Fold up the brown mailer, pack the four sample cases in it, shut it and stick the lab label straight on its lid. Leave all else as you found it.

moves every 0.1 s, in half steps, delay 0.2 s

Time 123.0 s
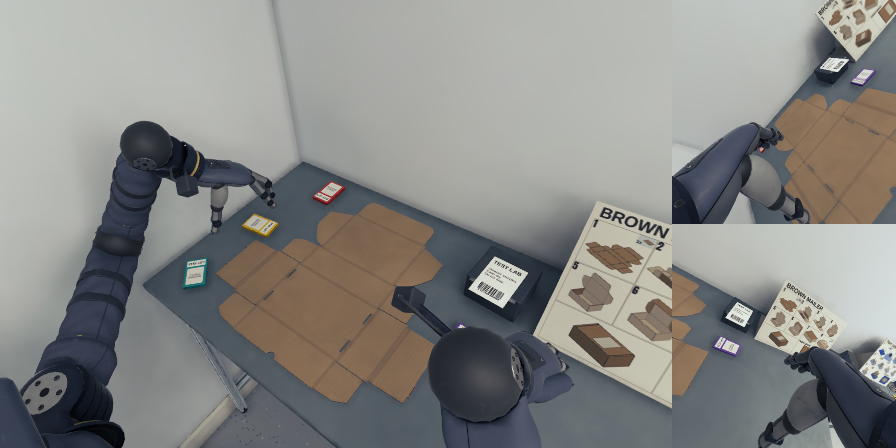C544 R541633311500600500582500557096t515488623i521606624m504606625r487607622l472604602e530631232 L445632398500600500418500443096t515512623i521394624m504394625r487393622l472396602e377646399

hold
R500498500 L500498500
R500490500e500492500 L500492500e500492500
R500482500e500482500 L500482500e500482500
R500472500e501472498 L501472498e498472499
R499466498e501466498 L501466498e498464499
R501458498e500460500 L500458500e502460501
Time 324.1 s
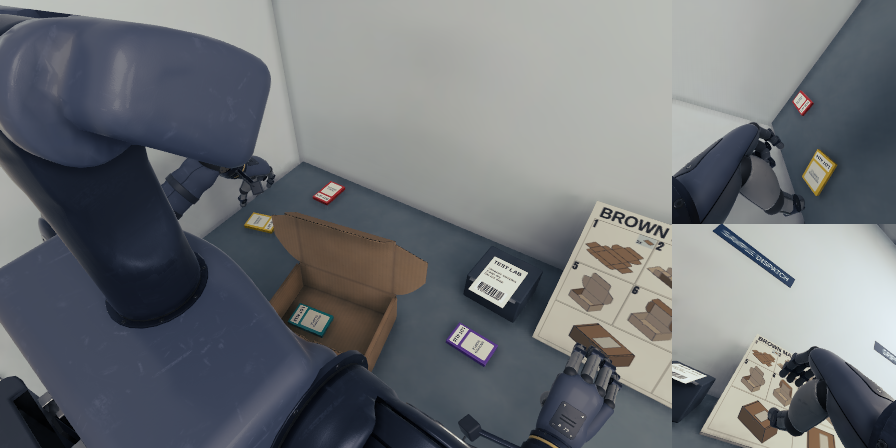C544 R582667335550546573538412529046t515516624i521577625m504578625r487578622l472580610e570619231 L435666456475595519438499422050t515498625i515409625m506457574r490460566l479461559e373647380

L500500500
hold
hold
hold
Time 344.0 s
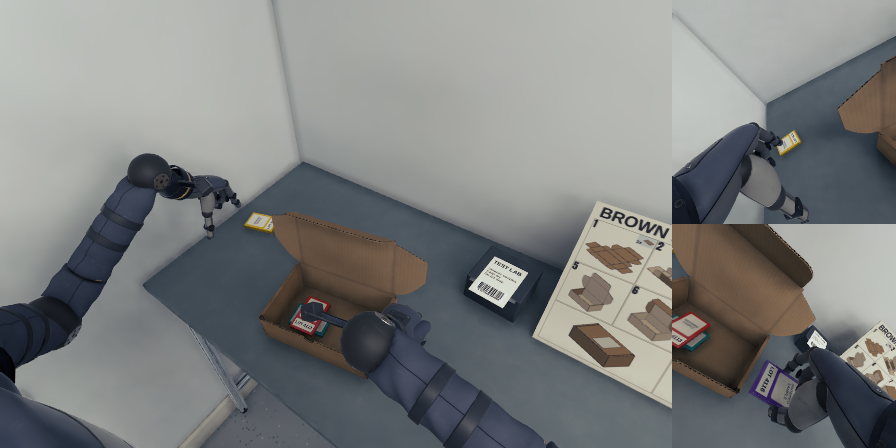C544 R511666345500600500549500587029t515520625i517584626m507545563r490543556l478542551e556626266 L424659431507600497460500408065t515509624i515402626m506456574r490460566l479461559e365647355

L523546601503498505500
L526556596503496505500
L528564590505496505500
L525580571504496507500
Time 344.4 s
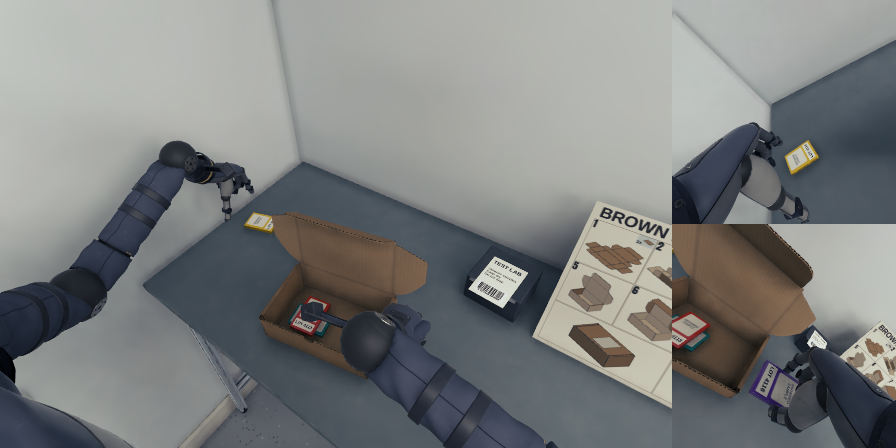C544 R511666345500600500549500587029t515520625i517584626m507545563r490543556l478542551e556626266 L428669453504600498462499407065t515509624i515402626m506456574r490460566l479461559e378640365

L522586551
L514558526503498505500
L506520508
L502502501504500501500
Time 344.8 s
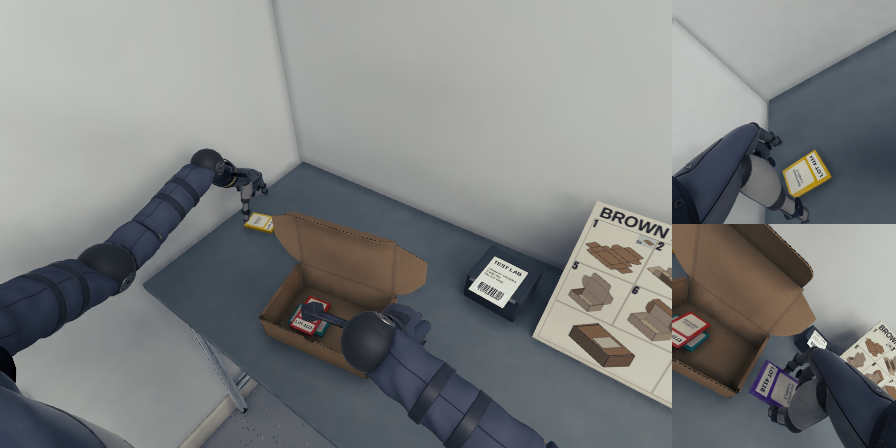C544 R511666345500600500549500587029t515520625i517584626m507545563r490543556l478542551e556626266 L431684465500600498464498407065t515509624i515402626m506456574r490460566l479461559e390633370

hold
hold
hold
hold
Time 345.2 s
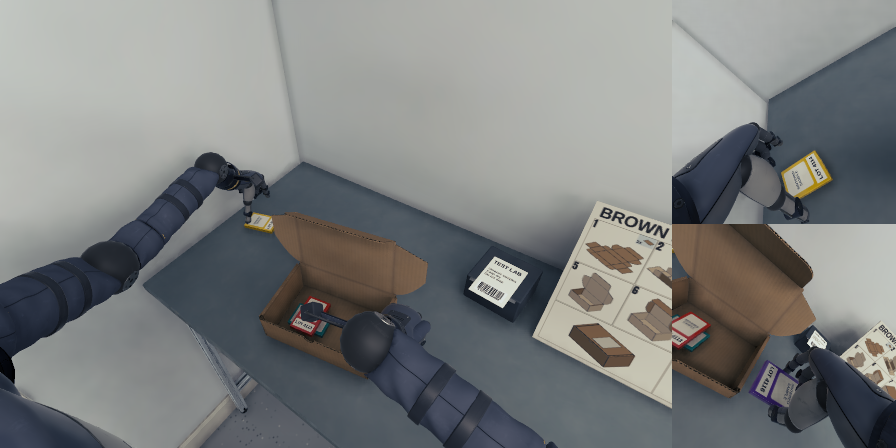C544 R511666345500600500549500587029t515520625i517584626m507545563r490543556l478542551e556626266 L431684465500600500464500407065t515509624i515402626m506456574r490460566l479461559e390633370

hold
L501500498
hold
hold
hold
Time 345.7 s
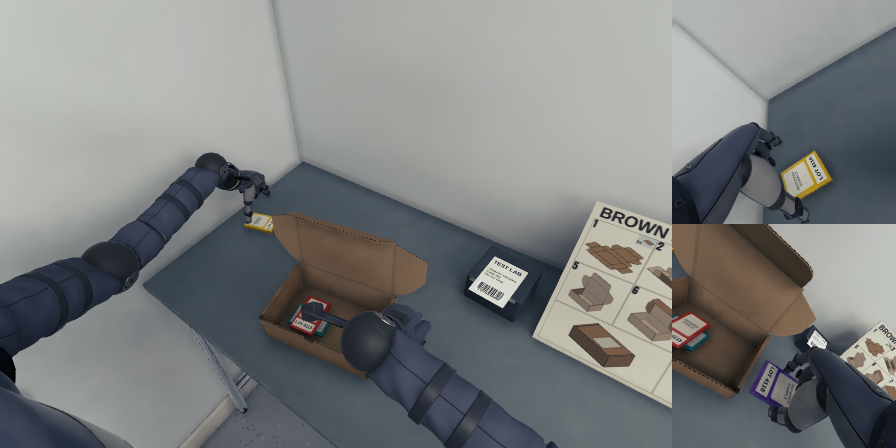C544 R511666345500600500549500587029t515520625i517584626m507545563r490543556l478542551e556626266 L432684465500600500464500407065t515509624i515402626m506456574r490460566l479461559e390633370

L501526498t500493500i500501499
L499552496
L497560495i500500499
L498550499t500498500
L500538500i500496498
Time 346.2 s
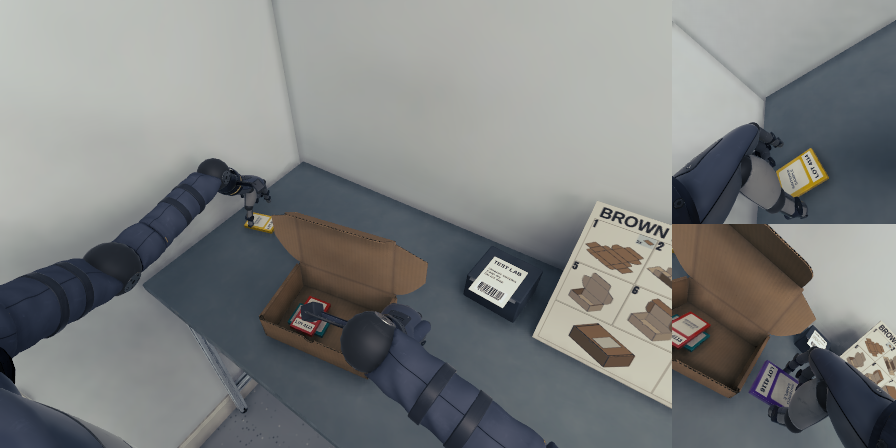C544 R511666345500600500549500587029t515520625i517584626m507545563r490543556l478542551e556626266 L432691464500600500464500407056t515503624i515406627m506456574r490460566l479461559e392634369

L500528500t500499500i500494498
L500516500t500489501i500501500m500500499r500500499l500500499
Lt501475500i501517501m500500497r500500497l501499498
Lt502461496i502532499l501500497
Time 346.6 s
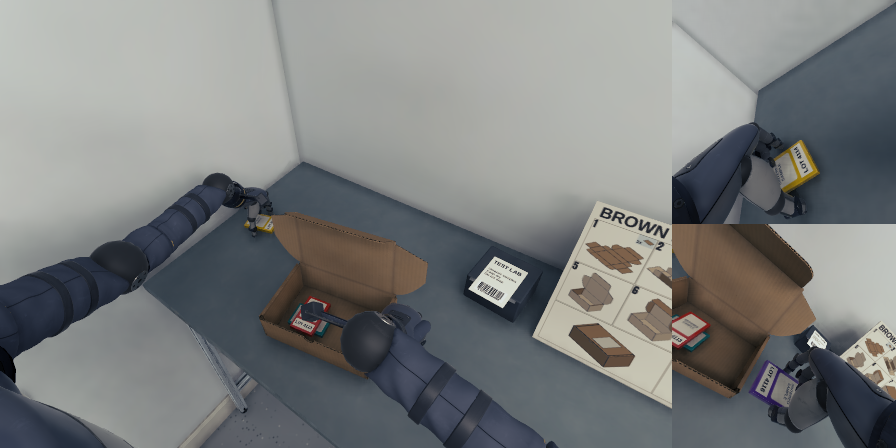C544 R511666345500600500549500587029t515520625i517584626m507545563r490543556l478542551e556626266 L432699464500600500464500407054t515501624i515407627m506456574r490460566l479461559e395632370

Lt502466496i502530498m500500497r500500497l501499497
R497496505 Lt501476495i501517496m500500497r500500497
R484474523 Lt502461492i503529491m500500497r500500497l500500498
R467456545500498500500t506545482 Lt501470496i501520494m500500497r500500497l500500498
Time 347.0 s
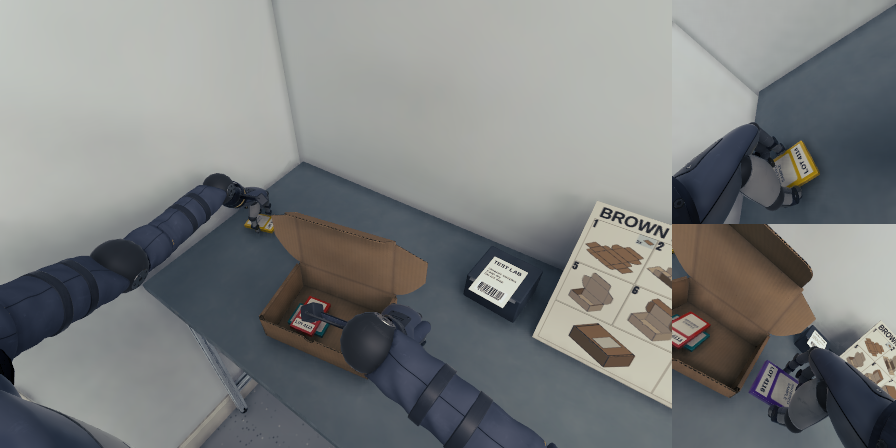C544 R511666345500600500549500587029t515520625i517584626m507545563r490543556l478542551e556626266 L432698465500600501464501407033t515487625i516421629m506456570r490460563l479460556e395632370

R451470568500496500500 Lt502466493i503533491m500500497r500500497l500500498
R444498580 L496510499t504455485i505546484m500500497l500499498
R443520582500496500500e450514580 L496504499t505450481i507551481m500500497r500499498l500499498
R448534579e449512569 L497494497m500499498
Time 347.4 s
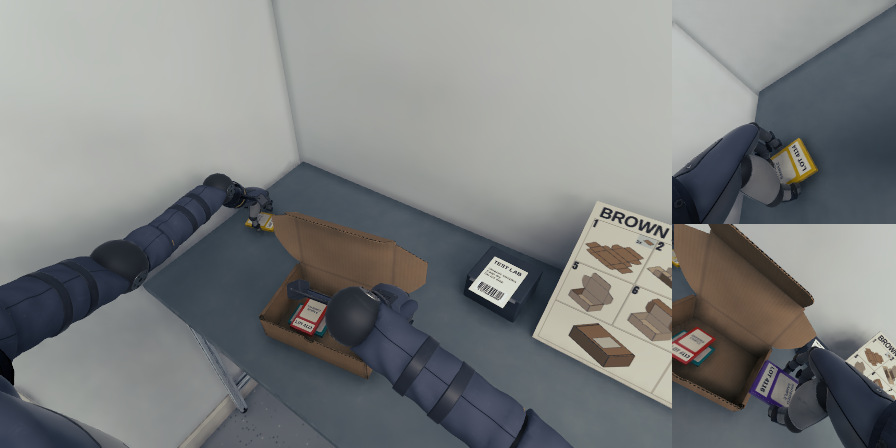C544 R503660355500600500547500588029t516520625i517584626m507545563r490543556l478542551e549628282 L432698464500600500464500407030t515482626i515418627m506456566r490460559l479460553e395632370

R457550569500498500500 L497474497i506549482m500499498r499499498l500499499
R465560553500498500500 L498452499r499499499l500499499
R480542528502498501500 L498432499
R495516509 L501428498t504454482r500499499
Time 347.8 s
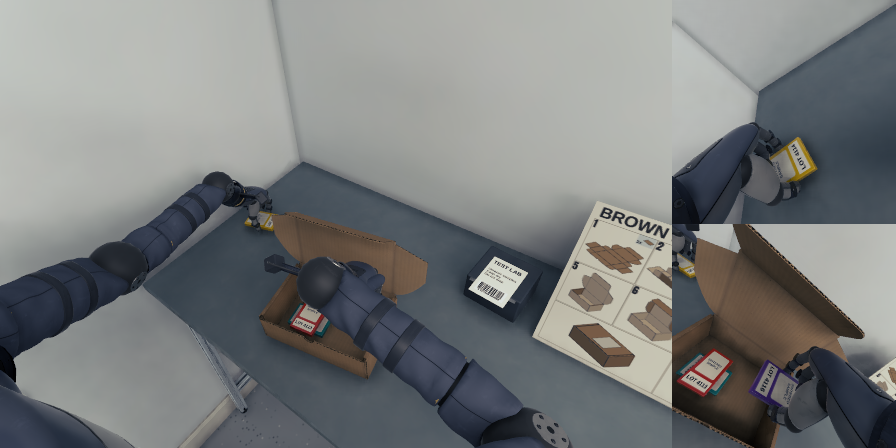C544 R493669371500600499545501589029t516520625i517584626m507545563r490543556l478542551e539631294 L431695464500600500464500407029t515479626i514415626m506455563r490459557l478459552e392634369

L501450498
hold
L500498500t503456483i508551484r500499499
hold
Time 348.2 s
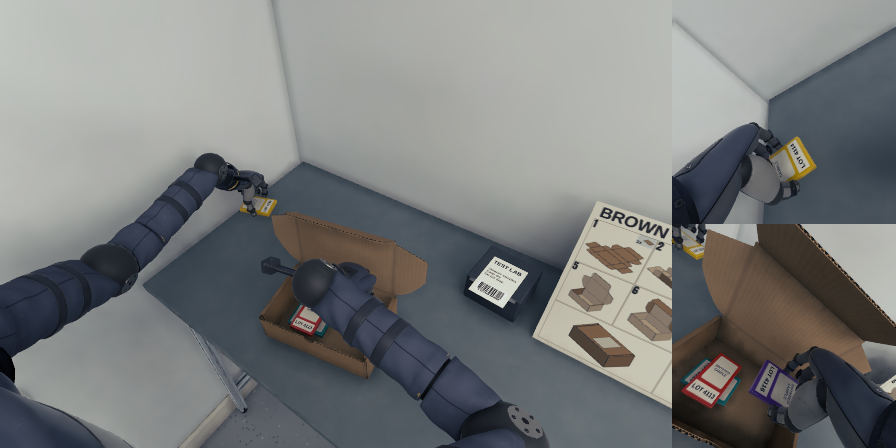C544 R491672373500600500545500589029t516520625i517584626m507545563r490543556l478542551e538632294 L431683464500600500464500407029t515479626i513415625m506455563r490458556l478458551e389634369

Lt503457484i508550485
hold
Lt502458484i508549486
hold
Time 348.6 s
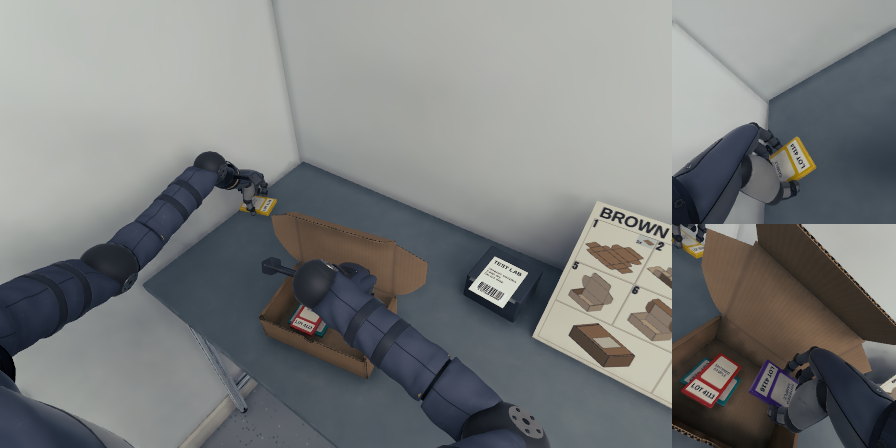C544 R491673373500600500545500589029t516520625i517584626m507545563r490543556l478542551e538632294 L431683464500600500464500407029t515479626i512415625m506455563r490457556l478458551e389634369

Lt502459485
R499500498 Lt504458484i506550485
Lt506456483i506552484
Lt506455482i505553483
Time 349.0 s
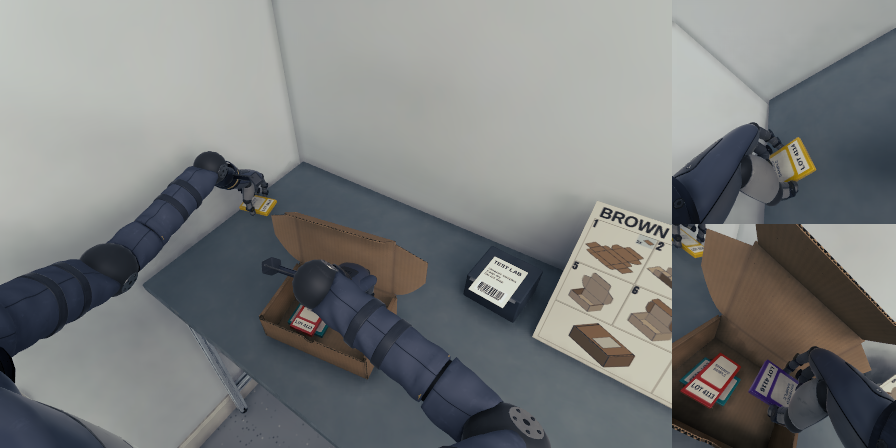C544 R491673373500600500545500589029t516520625i517584626m507545563r490543556l478542551e538632294 L431683464500600500464500407029t512479625i515415626m506455563r490457556l478458551e389634369

Lt507455482
hold
R502514501
R502542501500498500500
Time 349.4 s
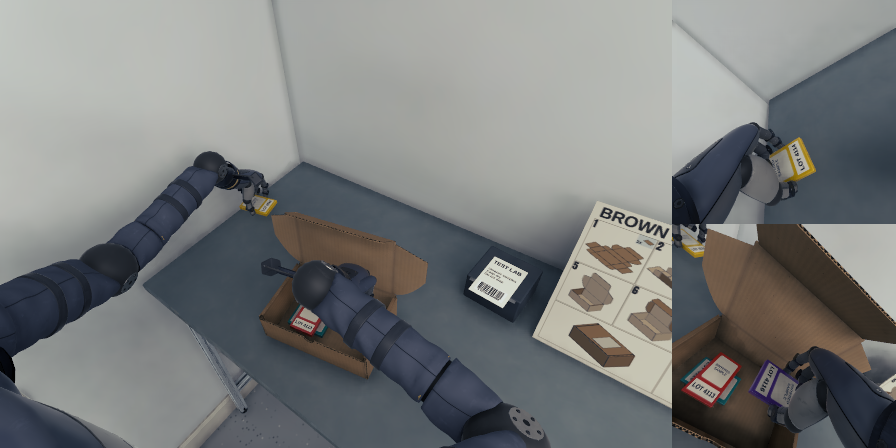C544 R491673373500600500545500589029t516520625i517584626m507545563r490543556l478542551e538633294 L431683464500600500464500407028t512478625i517414626m506455563r490457556l478458551e389634369

R502564501 Lt508455481
R502572501e491520487
R500572500e490520489
R500566500
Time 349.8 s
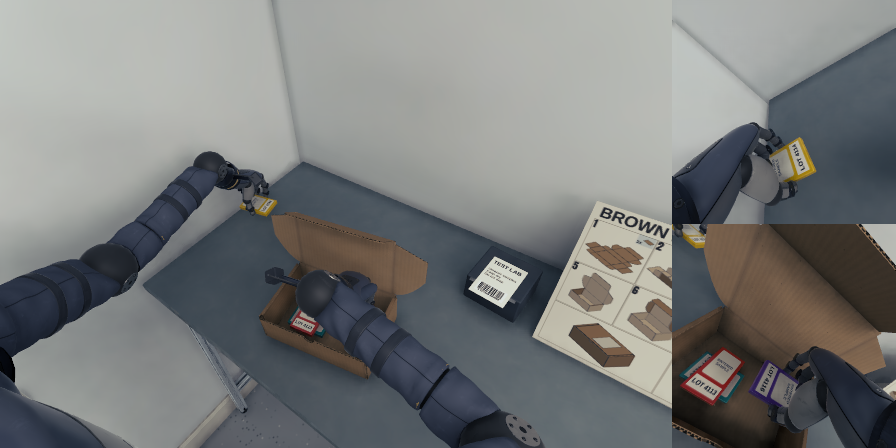C544 R492682373500600500544500590029t516520625i517584626m507545563r490543556l478542551e536636291 L431683464500600500464500407028t512478625i517414626m506455563r490457556l478458551e389634369

R499556498
R501540498
R501524498 Lt508456482i504555483
hold
